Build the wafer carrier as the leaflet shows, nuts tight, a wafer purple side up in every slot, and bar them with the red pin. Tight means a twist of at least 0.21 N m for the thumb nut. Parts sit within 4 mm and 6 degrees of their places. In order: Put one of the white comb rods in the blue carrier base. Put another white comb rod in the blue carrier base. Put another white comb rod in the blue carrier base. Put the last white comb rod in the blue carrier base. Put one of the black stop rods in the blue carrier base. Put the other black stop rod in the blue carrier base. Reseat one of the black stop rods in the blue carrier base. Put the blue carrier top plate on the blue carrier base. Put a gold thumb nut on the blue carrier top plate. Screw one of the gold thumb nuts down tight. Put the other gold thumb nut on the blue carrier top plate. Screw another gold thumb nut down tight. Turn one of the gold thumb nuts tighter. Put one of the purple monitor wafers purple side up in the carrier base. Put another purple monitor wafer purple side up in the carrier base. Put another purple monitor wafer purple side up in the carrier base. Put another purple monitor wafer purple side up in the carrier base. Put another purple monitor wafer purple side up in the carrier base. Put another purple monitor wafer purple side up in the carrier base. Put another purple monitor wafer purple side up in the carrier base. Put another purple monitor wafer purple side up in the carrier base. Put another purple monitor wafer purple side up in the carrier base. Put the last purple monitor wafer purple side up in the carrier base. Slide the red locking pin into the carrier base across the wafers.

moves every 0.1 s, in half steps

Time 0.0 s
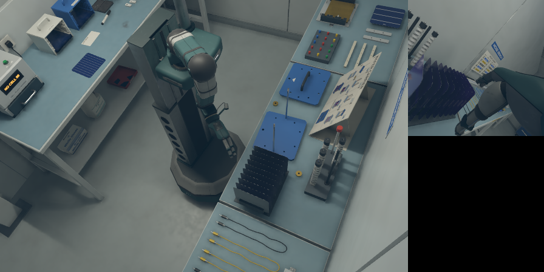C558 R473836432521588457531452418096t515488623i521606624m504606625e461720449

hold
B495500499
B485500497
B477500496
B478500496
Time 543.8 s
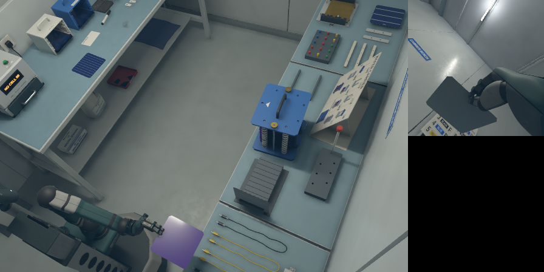C558 R398842344590502457509402515000t515542623i523552625m505552624e273827383

R463488422518502476500
R477492445512502487500
R487496470505502494500
hold
R498500493
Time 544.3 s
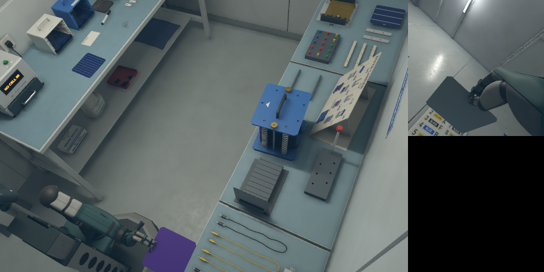C558 R391840331590494456495400502000t515542623i523552625m505552624e275827383

hold
hold
hold
R500500500 B501500499
B505500500
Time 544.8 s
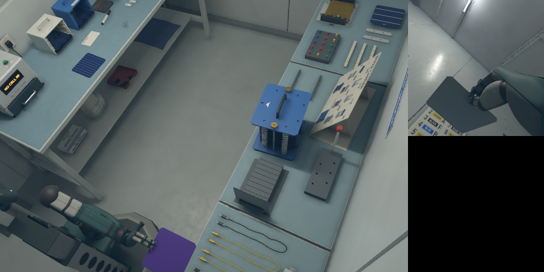C558 R391840330589494456495400502000t515542623i523552625m505552624e275827383

B512500500
B520500501
B526500501
B532500501
B538500502
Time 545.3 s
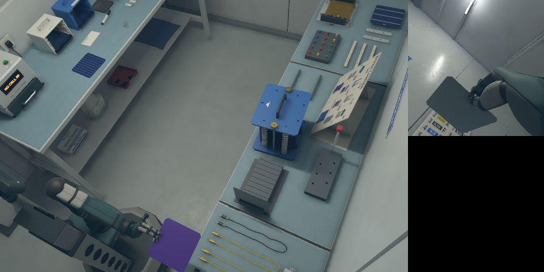C558 R397840341590494456495400502000t515542623i523552625m505552624e280827393

B545500502
B550500502
B555500502
Rt502519492i498489495m500492496 B559500502
B563500503
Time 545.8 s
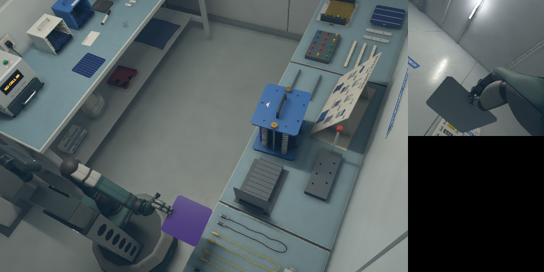C558 R409840367590494456495400502000t515542623i523552625m505552624e292827417

B567500503
B571500503
B574500503
B575500503
B576500503
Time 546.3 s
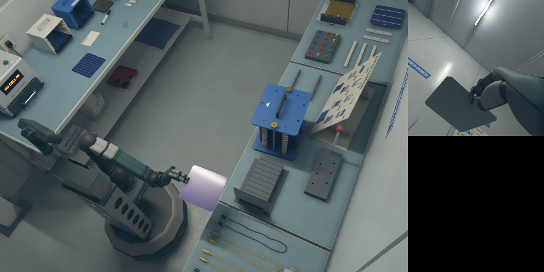C558 R426840402590494457495400502000t515542623i523552625m505552625e307827450

B577500503
B577500503
B577500503
B576500503
B574500503
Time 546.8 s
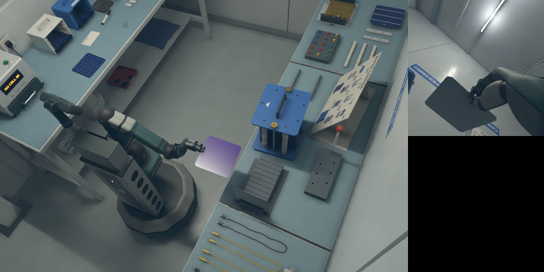C558 R443840439591494458495400502000t515542623i523552625m505552625e324827485

B572500503
B568500503
B565500503
B562500502
B558500502
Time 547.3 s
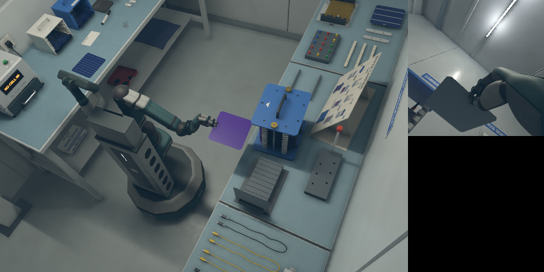C558 R458840471591494459495400502000t515542623i523552625m505552625e339827517

B552500502
B547500502
B541500501
B535500501
B529500501
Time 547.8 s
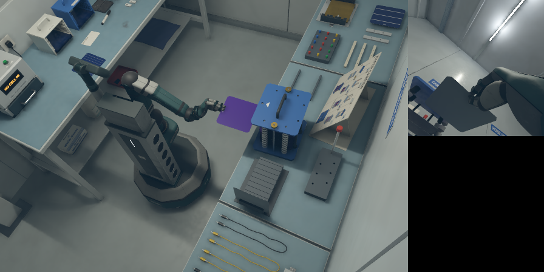C558 R467840492591494459495400502000t515542623i523552625m505552625e349827539

B523500501
B516500501
B509500500
hold
hold
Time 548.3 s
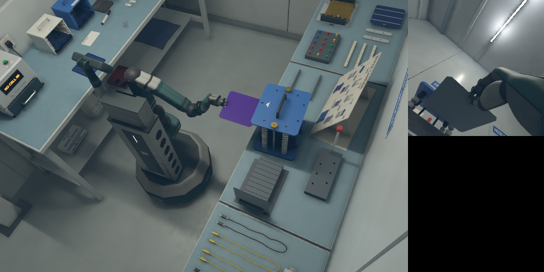C558 R470840497591494460494400502000t515542623i523552625m505552625e352827546

hold
R506500502 B500500500
R513502503499498499500
R526504507497496497500
R537506509497496497500
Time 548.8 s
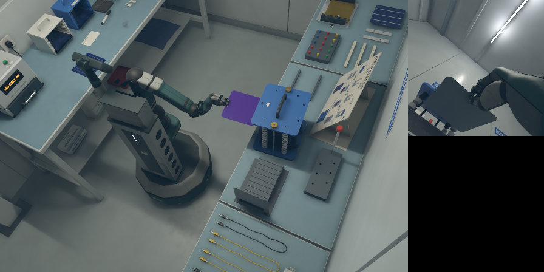C558 R473840498592493461493400503000t515542623i523552625m505552625e355827544

R544504504497496497500
R543504500498498496500
R532502497
R520500496
R508498497500500500500
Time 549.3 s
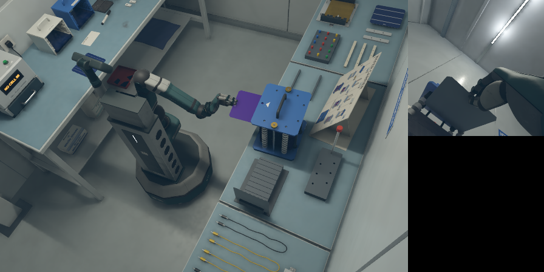C558 R481841498592490463492400504000t515542623i523552625m505552625e364827540

hold
R500500500
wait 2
R504502498
R511502496
R517502493
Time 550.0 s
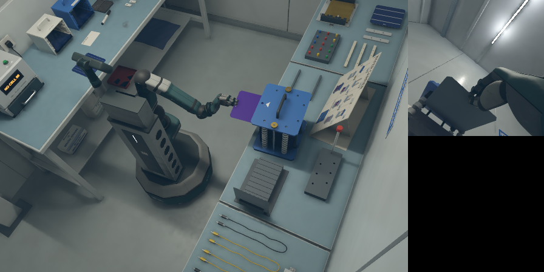C558 R483841497592491463492400504000t515542623i523552625m505552625e365827540

R518502495
R521502492
R525504490
R532508488502500504500
R536510486503500508500
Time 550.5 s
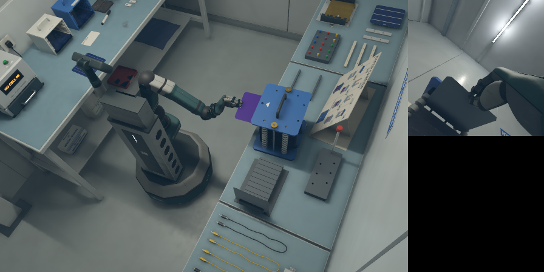C558 R489842495592492463493400504000t515542623i523552625m505552625e371828538

R542510486505500512500
R544508486504502514500
R546506487502500515500
R546504490504500514500
R542502489505500512500
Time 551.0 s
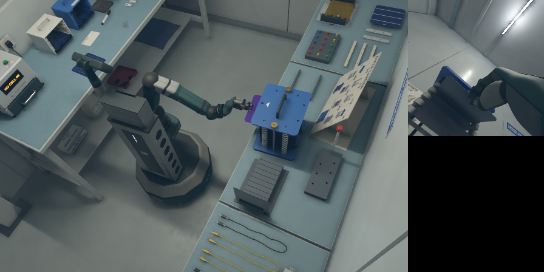C558 R500844491593504462504400501000t515542624i523552625m505552624e376829536

R538500488505500512500
R528500490504500511500
R519500493502500507500
R512498495502500504500
R510500495
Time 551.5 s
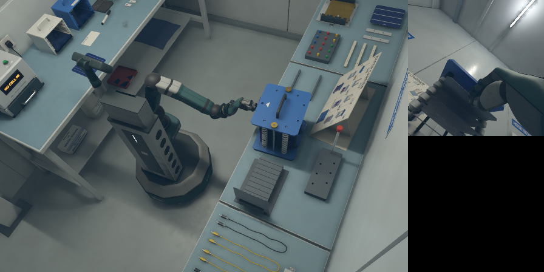C558 R507845489592512463512401498000t515542624i523552625m505552624e379830535

hold
hold
hold
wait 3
R501502501
hold
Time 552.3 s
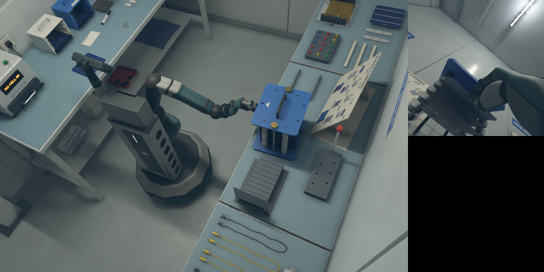C558 R508845488592512463512401498000t515541624i523552625m505552624e380830534

hold
hold
R504500501501500501500
R510500501503498503500
R514500499503498503500
R515500498
